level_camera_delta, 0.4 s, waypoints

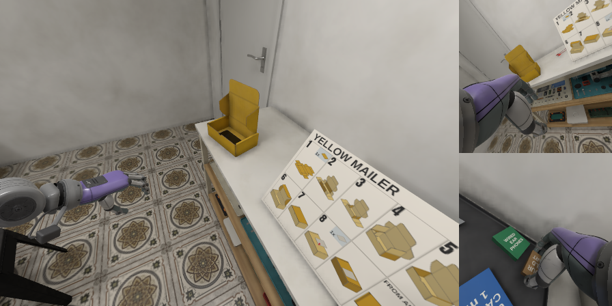R 644 534 150, 0 100 0, 93 0 37, 53, tips 16 13 124, 21 81 125, 4 81 125, -13 80 121. L -266 424 277, 16 97 20, -61 26 -75, 56, tips 15 -12 125, 21 -82 125, 4 -83 126, -13 -82 122. Base. Camera 1314, 0 66 75, 100 0 0

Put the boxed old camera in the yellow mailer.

R500490500500500500485t499520497i500489499m500491498r500497500 L500500500500500500501t500499500i500500500m500500500r500500500 B500500500
